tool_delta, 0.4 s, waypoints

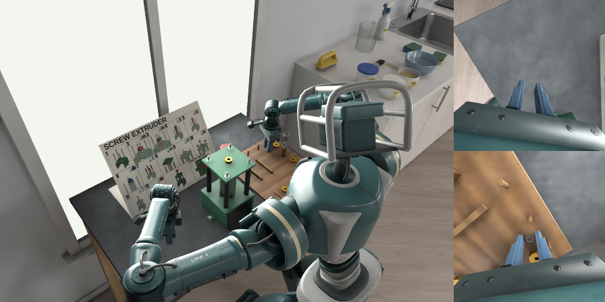R 203 1078 1194, 0 100 0, -31 0 95, 24. L -164 1006 675, -1 100 1, -13 -1 99, 22. Base. Camera 1090, 1 68 73, 100 -2 0

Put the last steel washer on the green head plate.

R500500500500500500497 L500501500500499500500 B500501500
